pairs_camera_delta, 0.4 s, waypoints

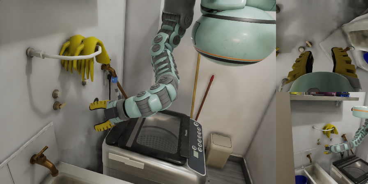R -141 85 626, -89 26 38, 25 97 -6, 48. Camera 1473, 8 -89 -46

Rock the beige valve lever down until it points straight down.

position x=-70 y=-44 z=+34 rotation rx=+25.4 ry=-8.7 rz=+3.9 grip=-1
